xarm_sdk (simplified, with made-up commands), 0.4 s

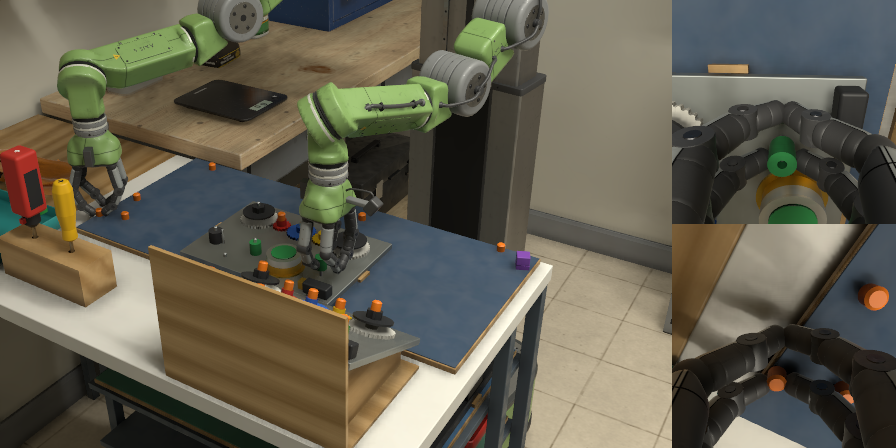R 659 -336 26, 0 0 -100, -66 75 0, 0, tips 18 -5 146, 18 6 146, -18 7 146, -18 -18 146. L 584 150 56, 0 0 -100, 99 11 0, 0, tips 18 5 146, 18 -6 146, -18 -15 146, -18 14 146. Base. Camera 1470 883 793, -67 -55 -50, -63 78 -1
right.set_servo_cartesian([658.7, -336.2, 26.0, -180.0, 0.1, -138.7])
right.set_gripper_position(0)
right.move_thumb(18.4, -4.9, 145.5)
right.move_index(18.4, 6.2, 145.7)
right.move_middle(-18.4, 6.6, 145.8)
right.move_ring(-18.4, -17.5, 145.8)
left.set_servo_cartesian([584.3, 149.5, 55.6, 180.0, 0.0, 96.5])
left.set_gripper_position(0)
left.move_thumb(18.0, 4.7, 145.8)
left.move_index(18.4, -6.3, 145.9)
left.move_middle(-18.4, -15.4, 146.3)
left.move_ring(-18.4, 13.9, 146.3)
base.move(0.0, 0.0, 0.0)

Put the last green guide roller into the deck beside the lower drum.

right.set_servo_cartesian([658.7, -335.8, 26.0, -180.0, 0.1, -138.7])
right.move_thumb(18.4, 3.2, 141.5)
right.move_index(18.4, -6.5, 139.6)
right.move_middle(-18.4, -6.9, 139.3)
right.move_ring(-18.4, -3.4, 140.7)
left.set_servo_cartesian([583.0, 150.7, 47.3, 179.9, -0.2, 96.5])
left.move_thumb(18.0, -3.2, 141.8)
left.move_index(18.4, 6.7, 139.6)
left.move_middle(-18.4, -0.5, 140.8)
left.move_ring(-18.4, -0.9, 140.5)
base.move(0.0, -0.1, 0.0)
